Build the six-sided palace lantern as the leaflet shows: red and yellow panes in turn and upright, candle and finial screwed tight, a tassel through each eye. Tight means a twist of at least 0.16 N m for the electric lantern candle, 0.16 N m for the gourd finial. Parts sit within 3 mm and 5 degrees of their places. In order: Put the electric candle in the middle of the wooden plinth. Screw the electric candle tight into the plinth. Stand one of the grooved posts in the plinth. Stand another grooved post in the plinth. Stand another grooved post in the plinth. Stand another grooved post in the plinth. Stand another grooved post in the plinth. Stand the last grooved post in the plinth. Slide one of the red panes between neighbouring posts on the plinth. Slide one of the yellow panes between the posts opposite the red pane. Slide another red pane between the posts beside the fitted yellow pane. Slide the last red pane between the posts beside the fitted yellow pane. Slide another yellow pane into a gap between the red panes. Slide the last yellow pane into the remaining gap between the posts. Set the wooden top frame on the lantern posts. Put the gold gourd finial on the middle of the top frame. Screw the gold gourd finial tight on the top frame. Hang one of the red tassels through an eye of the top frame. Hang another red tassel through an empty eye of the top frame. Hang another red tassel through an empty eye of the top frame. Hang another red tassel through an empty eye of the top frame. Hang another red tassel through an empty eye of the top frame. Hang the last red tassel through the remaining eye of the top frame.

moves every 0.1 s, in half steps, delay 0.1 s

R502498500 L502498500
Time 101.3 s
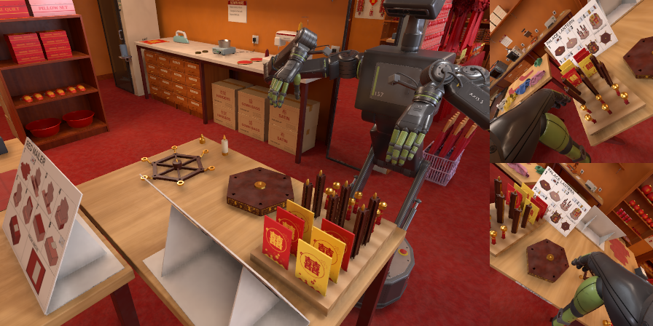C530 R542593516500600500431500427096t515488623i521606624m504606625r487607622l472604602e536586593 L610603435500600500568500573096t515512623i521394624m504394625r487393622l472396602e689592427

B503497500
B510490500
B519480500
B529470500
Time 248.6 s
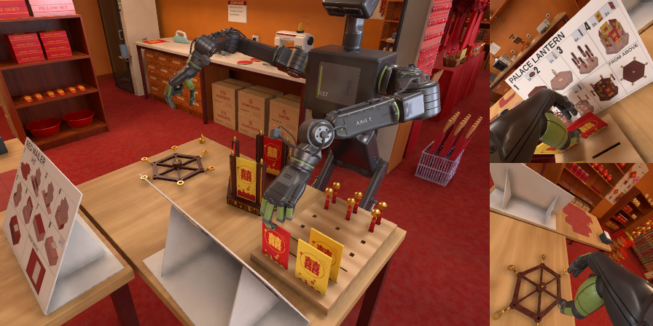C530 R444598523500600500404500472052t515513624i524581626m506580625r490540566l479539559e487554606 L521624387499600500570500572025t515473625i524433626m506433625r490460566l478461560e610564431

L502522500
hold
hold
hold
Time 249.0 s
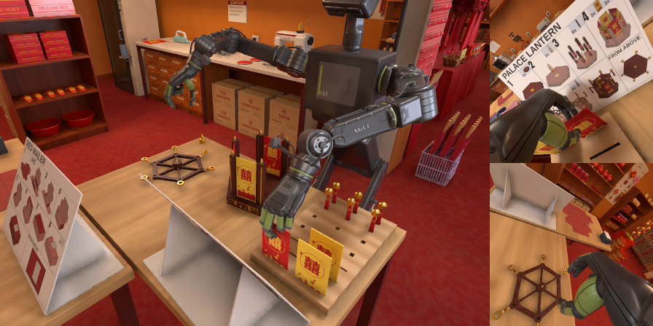C530 R444598523500600500404500472052t515513624i524581626m506580625r490540566l479539559e487554606 L521628386499600500569500572025t515473625i524433626m506433625r490460566l478461560e609566431

L504498501
Lt501492500i497506500m498507500
Lt502484499i498507500m498508501
Li498507500m498508501
Li499509499m499507500
Li499508498m500505499
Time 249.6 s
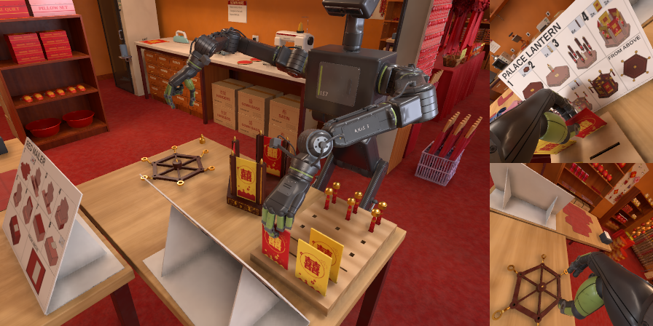C530 R444598523500600500404500472052t515513624i524581626m506580625r490540566l479539559e487554606 L521628386499600500569500572003t517459624i521441626m504441627r490460566l478461560e609566431

Lt500497499i500508498m500506498
Lt499494497i500510496m501507496
Lt499491496i499513495m501508495
Lt500488495i499513495m501508495
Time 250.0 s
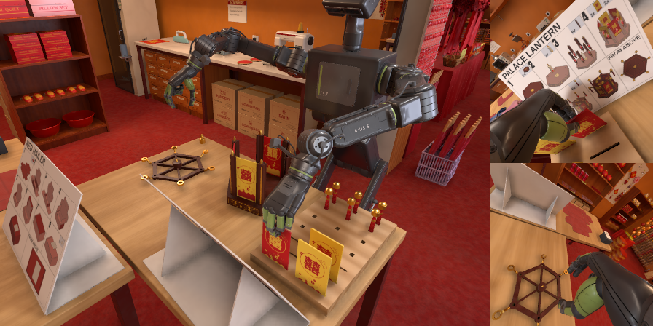C530 R444598523500600500404500472052t515513624i524581626m506580625r490540566l479539559e487554606 L521628386499600500569500572000t516461624i521446625m504446625r490460566l478461560e609566431

Lt500484494i499513495
Lt500480492m500505498
hold
hold
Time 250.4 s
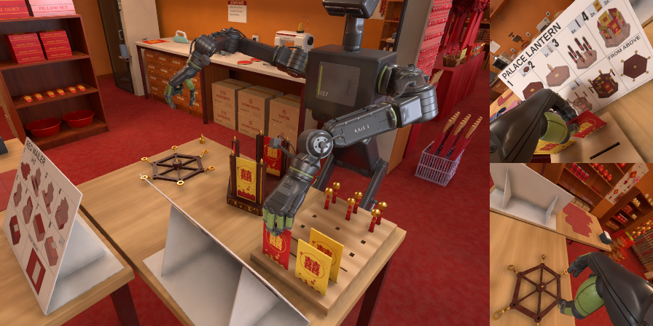C530 R444598523500600500404500472052t515513624i524581626m506580625r490540566l479539559e487554606 L521628386499600500569500572000t516461624i522447625m504446625r490460566l478461560e609566431

L504494501
L504488501
L504470501
L502454500
L503442505500498500500
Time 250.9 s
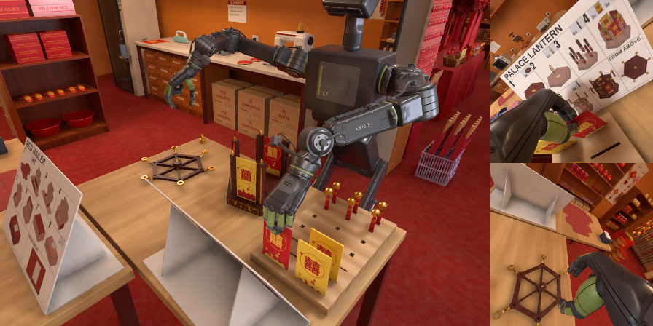C530 R444598523500600500404500472052t515513624i524581626m506580625r490540566l479539559e487554606 L521626386499600500569500572000t516461624i522447625m504446625r490460566l478461560e610565431

L504438513500492500500
L507432538498480500500
L508428561498466500500e501432516
L509422577498458500500
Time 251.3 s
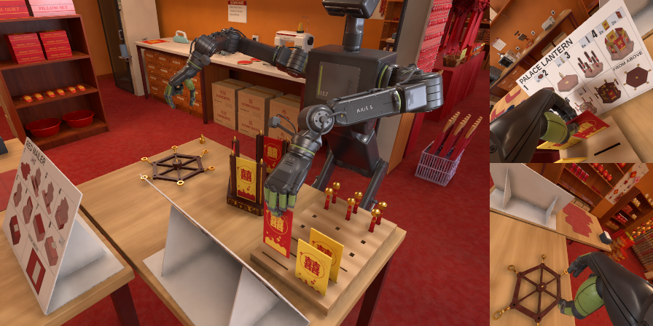C530 R444598523500600500404500472052t515513624i524581626m506580625r490540566l479539559e487554606 L522613390499600500564501577000t516461624i522448625m504446625r490460566l478461560e611558431

L507418587498452500500
L509416589498450500500
L509418587500450500500
L509420587500450498500e461442551
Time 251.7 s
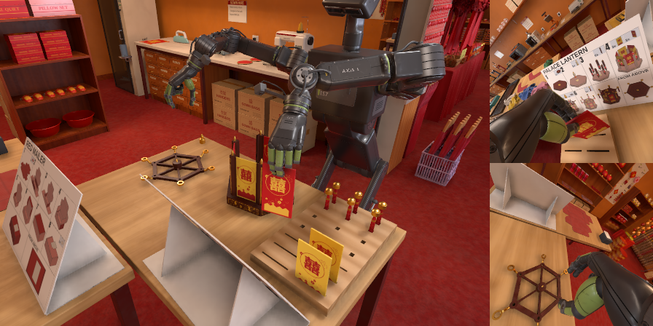C530 R444598523500600500404500472052t515513624i524581626m506580625r490540566l479539559e487554606 L523594410499600498531502595000t516461624i522448625m504446625r490460566l478461560e608540439

L509422589500450498500e453444560
L510430596498448500500
L510442602498444500500
L510462606498440500500
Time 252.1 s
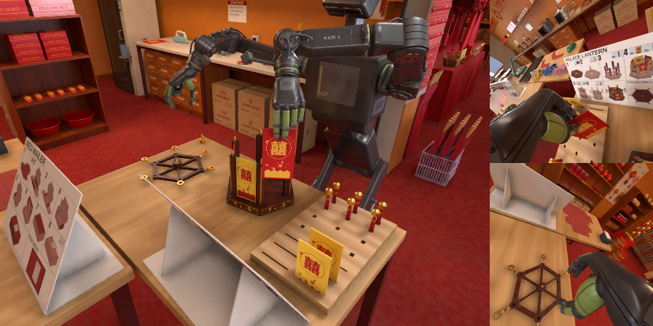C530 R444598523500600500404500472052t515513624i524581626m506580625r490540566l479539559e487554606 L525579430499600498494502600000t516461624i522448625m504446625r490460566l478461560e599529452

L508482604500442500500
L508500583500454500500
L509512559500468500500
L507524534500482500500e475522505
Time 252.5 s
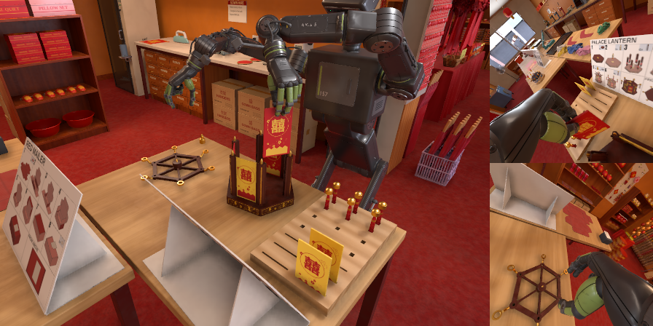C530 R444598523500600500404500472052t515513624i524581626m506580625r490540566l479539559e487554605 L526576448500600497461503592000t516461624i522448625m504446625r490460566l478461560e591528460

L505530515500492498500
L504522503
hold
hold
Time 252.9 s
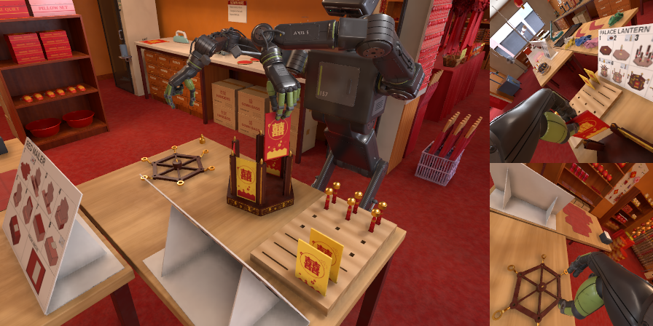C530 R444598523500600500404500472052t515513624i524581626m506580625r490540566l479539559e487554605 L526581452501600497453503588000t516461624i522448625m504446625r490460566l478461560e588531460

hold
hold
hold
L504500501502496502500
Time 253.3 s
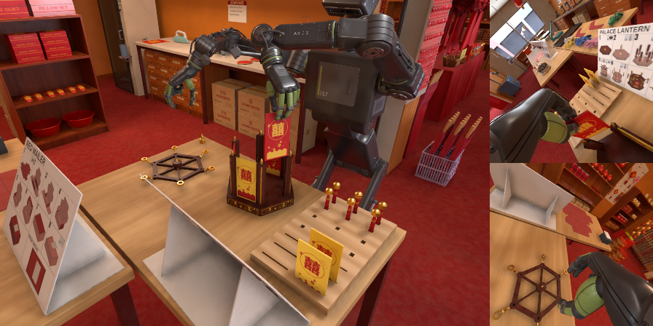C530 R444598523500600500404500472052t515513624i524581626m506580625r490540566l479539559e487554605 L526581452501600497453503588000t516461624i522448625m504446625r490460566l478461560e588531460

L504502501504490503500
L504502499504490501500e491516494
hold
L504502499
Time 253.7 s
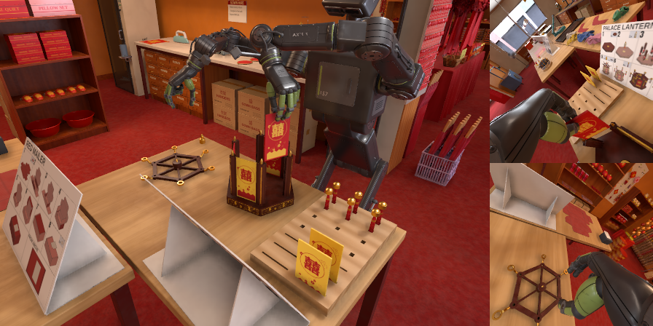C530 R444598523500600500404500472052t515513624i524581626m506580625r490540566l479539559e487554605 L526582452501600499448501586000t516461624i522448625m504446625r490460566l478461560e587533459

L504504501
L504508501
L504508501
L502508500
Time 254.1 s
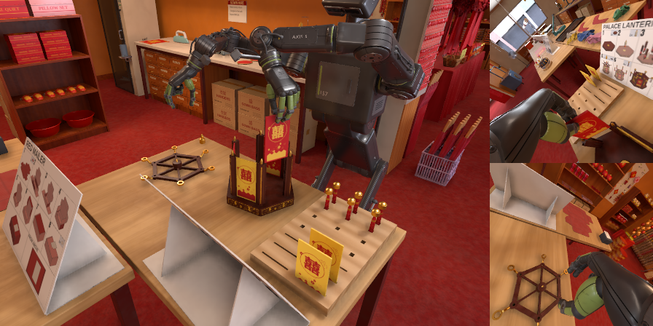C530 R444598523500600500404500472052t515513624i524581626m506580625r490540566l479539559e487554606 L526584452501600499448501586000t516461624i522448625m504446625r490460566l478461560e587534459

L502508498
L504506499
hold
L504498501
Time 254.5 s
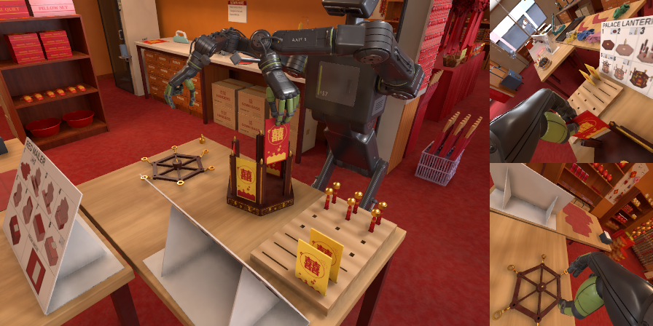C530 R444598523500600500404500472052t515513624i524581626m506580625r490540566l479539559e487554606 L526585452501600499448501586000t516461624i522448625m504446625r490460566l478461560e587535458

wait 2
L504524501e495504503
L504550501e492514498
L502566500e489526492
L502572498e488534489
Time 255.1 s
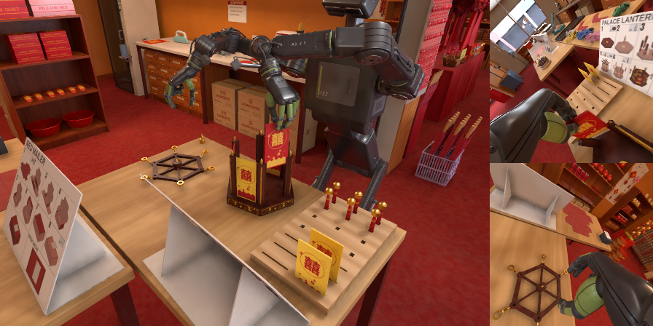C530 R444598523500600500404500472052t515513624i524581626m506580625r490540566l479539559e487554605 L526592452501600499448501585000t516461624i522448625m504446625r490460566l478461560e586537458

L504576499e486538489
L504576501e485538491
L502574500e486544489
L502572500e486548489
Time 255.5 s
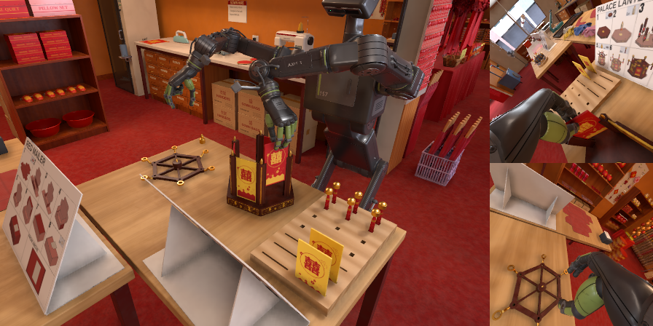C530 R444598523500600500404500472052t515513624i524581626m506580625r490540566l479539559e487554605 L526609452501600499448501585000t516461624i522448625m504446625r490460566l478461560e583546455

L504560501e489542492
L504544501e491538492
L502522500
hold
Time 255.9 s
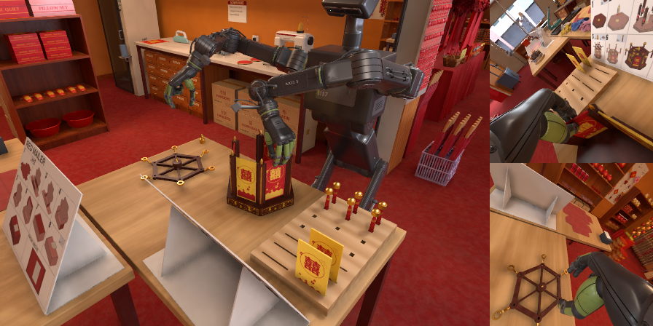C530 R444598523500600500404500472052t515513624i524581626m506580625r490540566l479539559e487554606 L526621452501600499448502585000t516461624i522448625m504446625r490460566l478461560e581553453

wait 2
L504500501t499498499i499500499m500499500
Lt501500500i500501500m500501500
Lt500502500i500498500m500498500
L502492500t500504500i500497500m500496500
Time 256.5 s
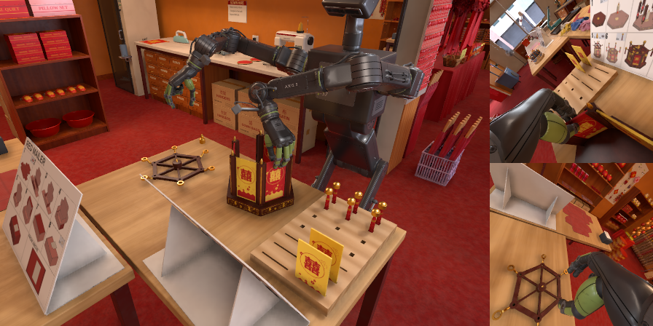C530 R444598523500600500404500472052t515513624i524581626m506580625r490540566l479539559e487554605 L526621452501600499448502585002t516462624i522446625m504445625r490460566l478461560e581553453

L502468498t500510500i500488500m500489500
L503440496t500510500i501488500m501490500
L506428489500504502500t500507500
L508434481500508500500i501497500m502497500
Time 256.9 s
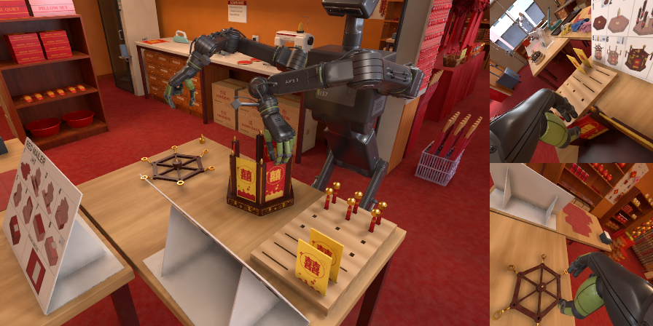C530 R444599523500600500404500472052t515513624i524581626m506580625r490540566l479539559e487554605 L526615452501600499448502585019t516470624i522437625m504436625r490460566l478461560e582550453

L510458471500512500500m501499500
L510482459500516500500
L514498442502526500500
L517504424502534500500e551494461
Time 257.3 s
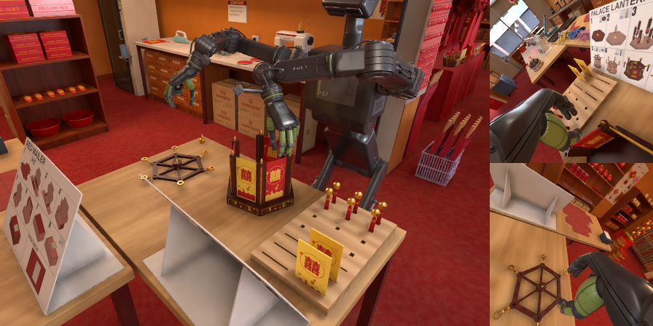C530 R444598523500600500404500472052t515513624i524581626m506580625r490540566l479539559e487554605 L527606444500600499458501591025t516473624i523434625m506433625r490460566l478461560e590545448

L522510400500544500500e564498454
L525512385500552500500e576506448
L524516378502556500500e584518445
L525518376502556502500e583524451
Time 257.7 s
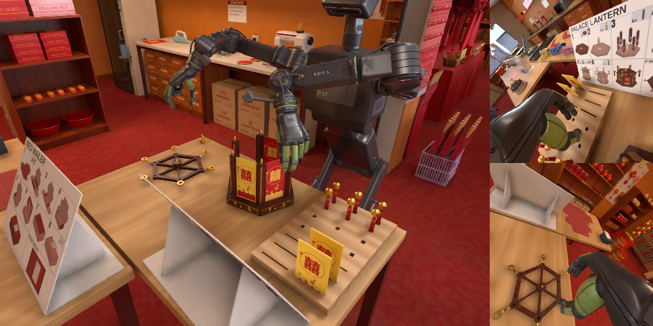C530 R444598523500600500404500472052t515513624i524581626m506580625r490540566l479539559e487554606 L531609422500600500491500600025t515473624i523434625m506433625r490460566l478461560e606546437

L525518376500556502500
L525516374500556502500
L525518374500556502500
L524518378500556502500
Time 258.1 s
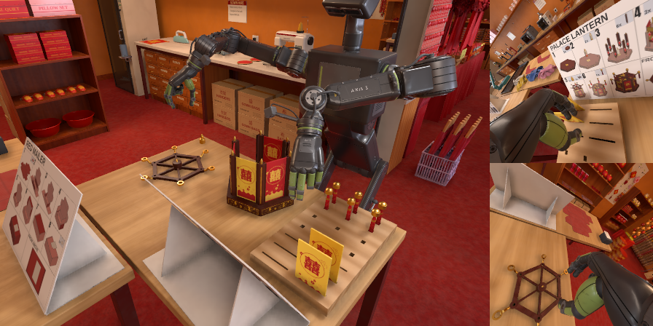C530 R444598523500600500404500472052t515513624i524581626m506580625r490540566l479539559e487554606 L536613395500600500532500595025t515473624i523434625m506433625r490460566l478461560e621554429

L523520386502552502500
L521522394502546502500
L516536422499534504500
L510550451497522504500e486542499
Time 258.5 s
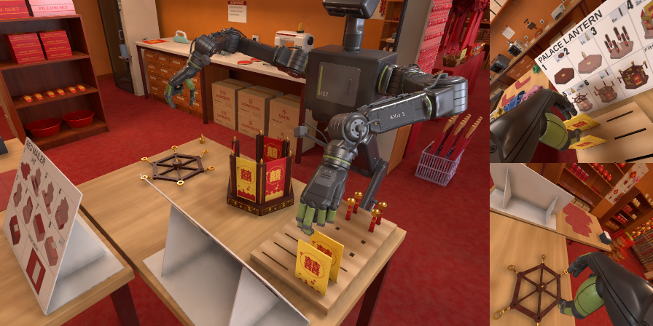C530 R444598523500600500404500472052t515513624i524581626m506580625r490540566l479539559e487554606 L540617372499600501563500577025t515473624i523434625m506433625r490460566l478461560e622565427

L504552478500512502500
L501542494
L502524502
L502508502
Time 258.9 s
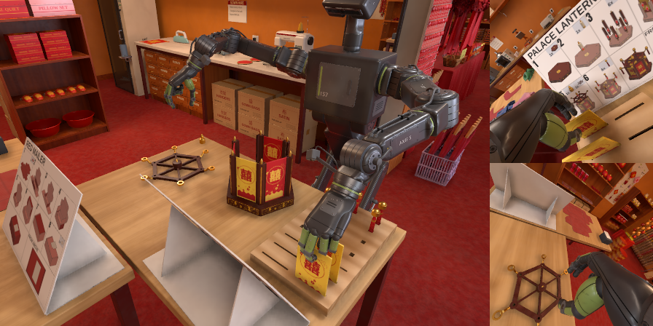C530 R444598523500600500404500472052t515513624i524581626m506580625r490540566l479539559e487554606 L541628367499600501569500572025t515473624i523434625m506433625r490460566l478461560e621570427

hold
hold
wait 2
Lt501484499i498507500m498508501
hold
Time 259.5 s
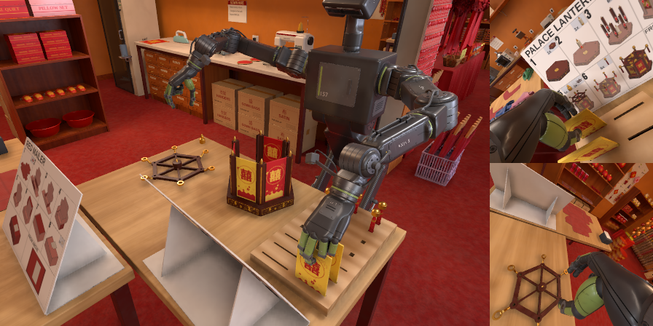C530 R444598523500600500404500472052t515513624i524581626m506580625r490540566l479539559e487554606 L541628367498600500569501572020t516470624i523435625m505435626r490460566l478461560e621570427

Li499507500m499508500
Li499508499m500507499
Lt500498500i499508499
Lt500496499i499508498m500508498
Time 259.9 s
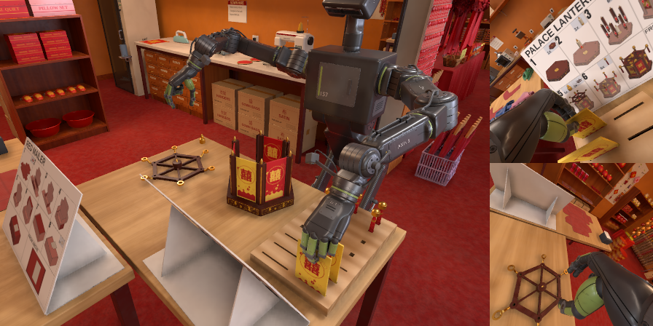C530 R444598523500600500404500472052t515513624i524581626m506580625r490540566l479539559e487554606 L541628367498600500569501572001t516459624i521443625m504443626r490460566l478461560e621570427

Lt500493498i499509498m500509497
Lt500490497i499510497m500509497
Lt500486495i500511496m500508496
Lt501483494i500512495m501507496
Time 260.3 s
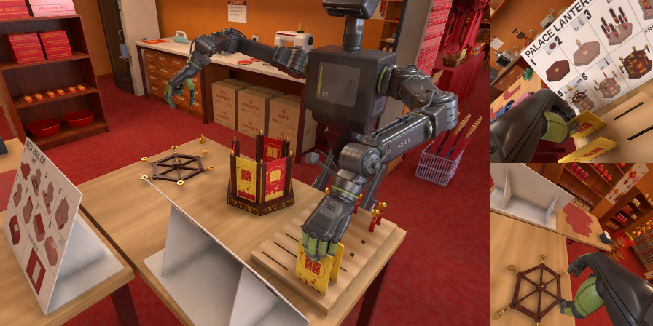C530 R444598523500600500404500472052t515513624i524581626m506580625r490540566l479539559e487554606 L541628367498600500569501572000t516461625i521447625m503447626r490460566l478461560e621570427

Lt501479491m501505496
hold
hold
L504496501t498494498i498502498m501499500
L504488501t498491497i497501499
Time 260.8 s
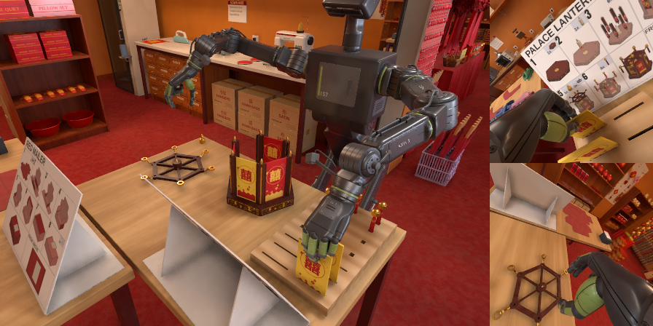C530 R444598523500600500404500472052t515513624i524581626m506580625r490540566l479539559e487554606 L541628367498600501569501572000t516460624i522446625m504445625r490460566l478461560e621570427

L502466500t499489496i497502498m501501500
L502442502t500486495i498507497m500503499
L502416502t501485494i500510496m500506498
L504396501t502484493i501514495m499508497
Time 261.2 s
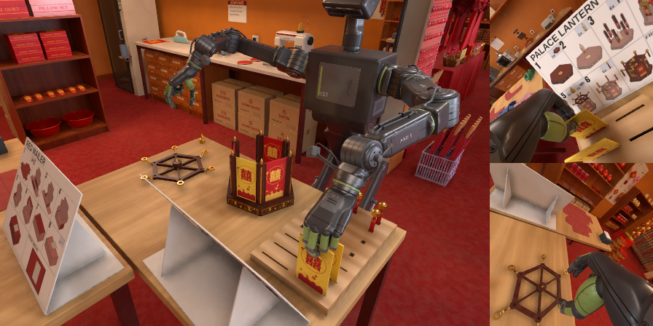C530 R444598523500600500404500472052t515513624i524581626m506580625r490540566l479539559e487554606 L541622367498600501569501572000t514458624i519444625m505443626r490460566l478461560e621568427

L502380500e486446511
L502378502
L501396515498502500500t500496499i502506498m501502498
L502422531500506500500t501494498i501508497m502503497
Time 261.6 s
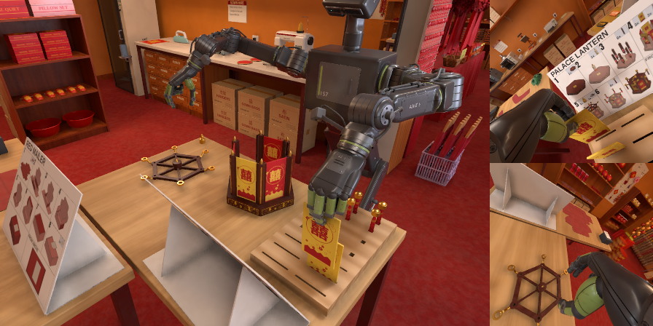C530 R444598523500600500404500472052t515513624i524581626m506580625r490540566l479539559e487554606 L541596367498600500569501572000t514459624i520445625m503445626r490460566l478461560e620555429

L503446558500514500500t501492497i501510496
L503464586500520500500t502488496i499512495m502505497
L503474609500524502500t503485495i498513495m501506498e557476499
L500476622502528502500t504481493m500508498
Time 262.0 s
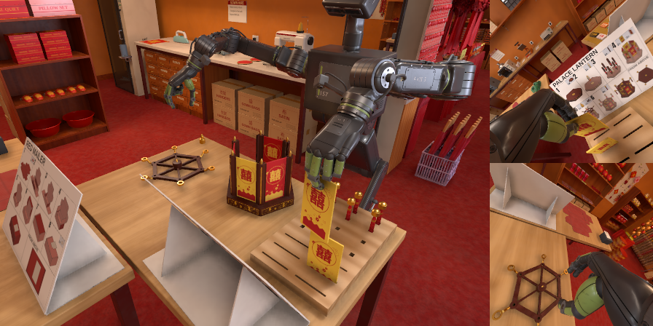C530 R444598523500600500404500472052t515513624i524581626m506580625r490540566l479539559e487554606 L541585381498600500577502564000t514461624i523448624m506444625r490460566l478461560e630549429

L501476631502530500500
L499476630500530500500
L498476632500530502500
L499478630502530502500e517484505
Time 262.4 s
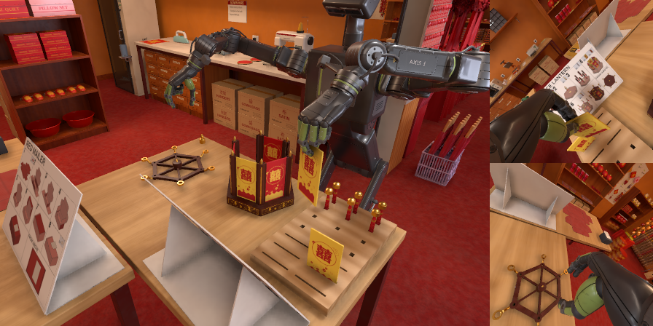C530 R444598523500600500404500472052t515513624i524581626m506580625r490540566l479539559e487554606 L540581409497600499589503546000t515460624i522448625m505445626r490460566l478461560e638546430

L499478630502530500500e507480507
L498480632502530500500e498480508
L498484632502530500500e491484506
L498488632502530502500e484482507
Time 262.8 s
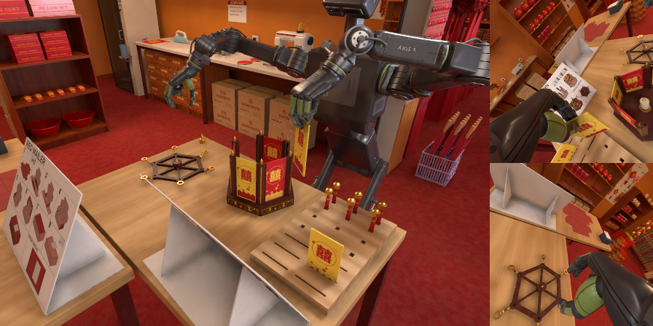C530 R444598523500600500404500472052t515513624i524581626m506580625r490540566l479539559e487554606 L539576437496600500597504525000t515460624i522448625m505445626r490460566l478461560e638542431

L499492628502530502500e480482508
L500498622500528502500
L501504600500524500500
L501510576502518500500
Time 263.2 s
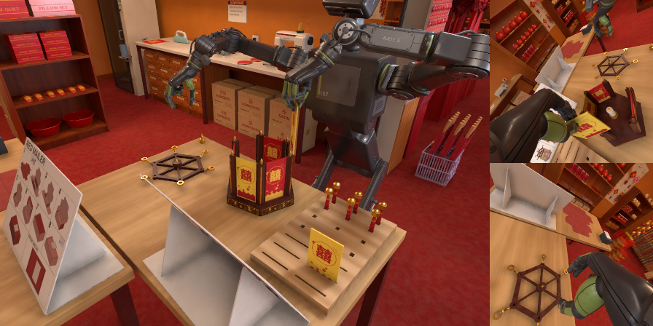C530 R444599523500600500404500472052t515513624i524581626m506580625r490540566l479539559e487554606 L538576463495600500600505505000t515460624i522448625m505445626r490460566l478461560e633538433

L502520543502510500500
L502528519502504500500
L503522505
hold
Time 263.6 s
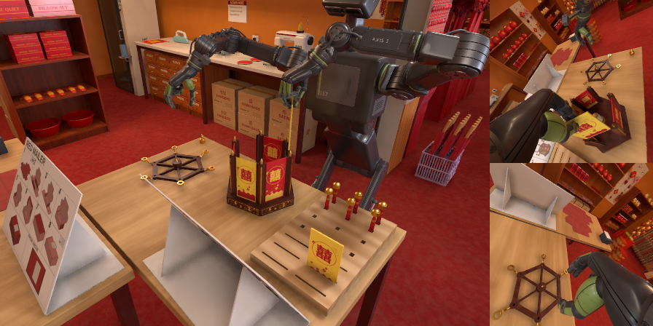C530 R444598523500600500404500472052t515513624i524581626m506580625r490540566l479539559e487554605 L538580472495600501600505498000t515460624i522448625m505445626r490460566l478461560e631540433

hold
hold
L504498501500498502500
L504500501500492502500
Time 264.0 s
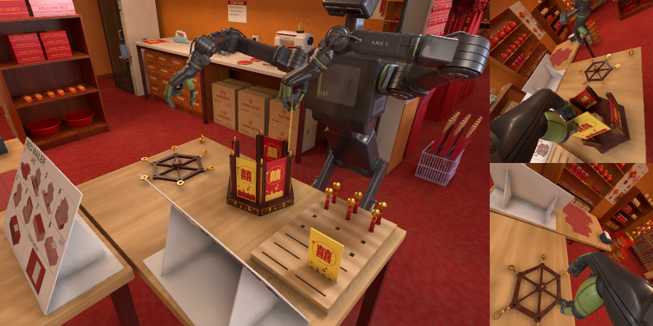C530 R444598523500600500404500472052t515513624i524581626m506580625r490540566l479539559e487554606 L538581472495600501600506498000t515460624i522448625m505445626r490460566l478461560e631540433

L502502500500486500500
L502502500498484500500e494482511
L502500500498488500500
hold
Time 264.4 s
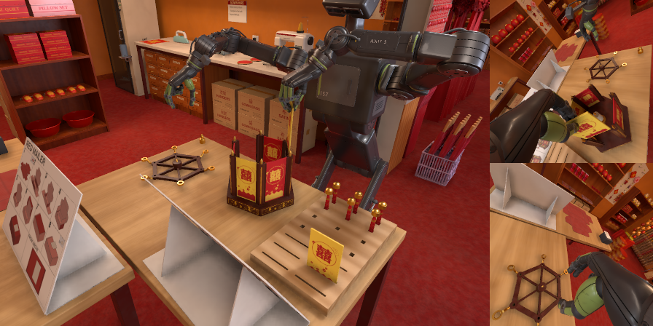C530 R444599523500600500404500472052t515513624i524581626m506580625r490540566l479539559e487554606 L538582472495600500600505508000t515460624i522448625m505445626r490460566l478461560e630537434

L504500501
L504504499
L504508499
L502508500
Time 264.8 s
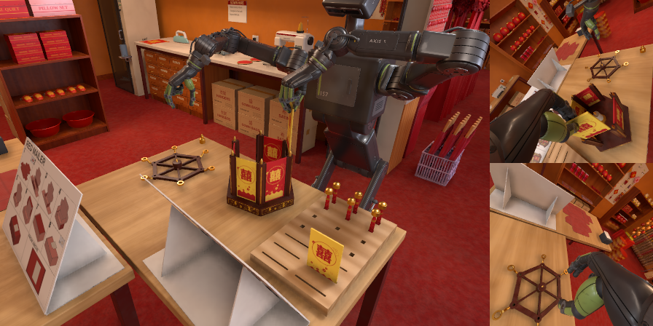C530 R444598523500600500404500472052t515513624i524581626m506580625r490540566l479539559e487554605 L538583472495600500599505509000t515460624i522448625m505445626r490460566l478461560e630537434

L502508500
L504508501
L504506501
hold
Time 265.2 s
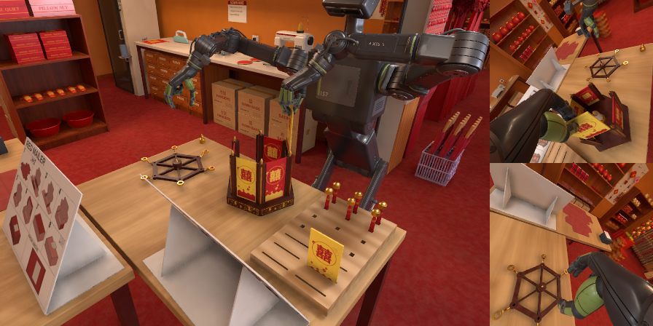C530 R444598523500600500404500472052t515513624i524581626m506580625r490540566l479539559e487554605 L538585472495600500599505509000t515460624i522448625m505445626r490460566l478461560e630538434

hold
hold
L502524498
L502552498
L504568501e490526488
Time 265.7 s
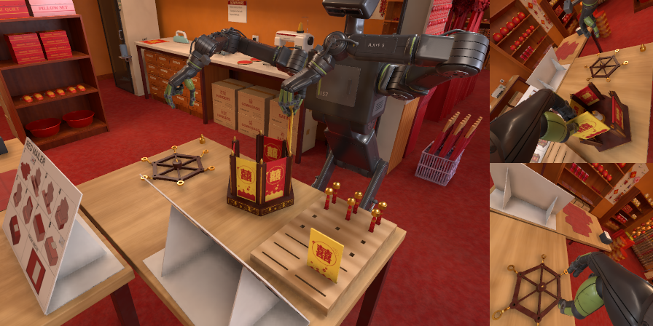C530 R444598523500600500404500472052t515513624i524581626m506580625r490540566l479539559e487554605 L538587471495600500599505509000t515460624i522448625m505445626r490460566l478461560e630539433

L504572499e490526490
L502574500e486530489
L502576500e482538488
L504574501e482542488
